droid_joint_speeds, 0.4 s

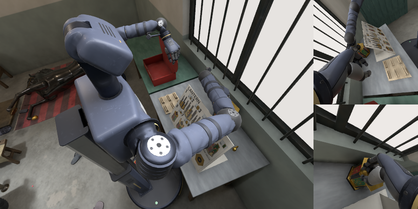R joints 70 3 -91 68 36 -97 109, 605 -24 954, -1 -6 -100, 73 -68 4, 14, tips 15 31 124, 24 59 125, 6 61 126, -10 43 56, -22 42 51. L joints 83 71 -81 97 125 -75 -68, 471 297 1128, 0 -7 -100, -1 100 -7, 7, tips 16 -31 125, 16 -62 126, 7 -44 74, -10 -40 66, -21 -39 59. Torso joints 815. Base. Camera 52 -373 1733, 21 57 -79, 85 -51 -14

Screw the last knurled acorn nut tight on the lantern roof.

[0.05, 0.19, -0.08, 0.27, -0.02, 0.29, -0.36, 0.76, -0.003, -0.029, 0.004, 0.002, 0.023, 0.003, 0.000, 0.022, 0.003, 0.000, -0.004, 0.003, 0.000, 0.000, 0.000, 0.00, 0.00, 0.00, 0.00, 0.00, 0.00, 0.01, 0.93, 0.000, 0.000, 0.000, 0.000, 0.000, 0.000, 0.000, 0.000, 0.000, 0.000, 0.000, 0.000, 0.000, 0.000, 0.000, -0.001, 0.000, 0.000, 0.000]
